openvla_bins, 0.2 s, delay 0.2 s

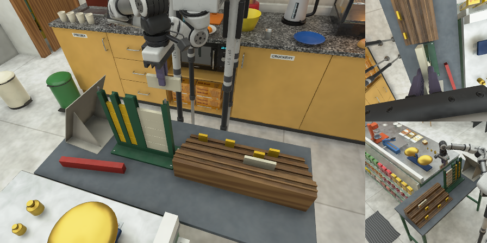R -59 -127 683, 6 70 71, -32 69 -65, 11. Base. Camera 803, -6 -70 -71

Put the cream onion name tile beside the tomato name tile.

114 129 136 128 128 128 0 128 128 128
